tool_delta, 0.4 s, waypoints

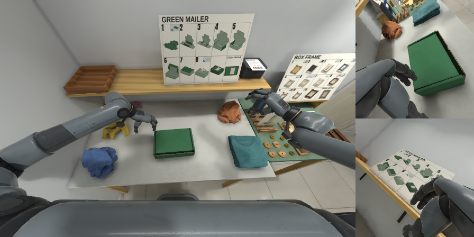R 351 409 399, -42 67 61, -41 -74 54, 43, tips 17 17 124, 26 76 125, 6 78 125, -15 78 121. L -178 554 343, -14 98 -11, -92 -17 -34, 75, tips 17 -1 124, 28 -92 125, 6 -92 124, -17 -92 121. Base. Head 0 53. Camera 715, 0 80 60, 100 0 0

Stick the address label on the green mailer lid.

R426519468459489509495t500502500i500498500m500497500r500497500 L500500500500500500499t500500500i500500500m500501500r500501500
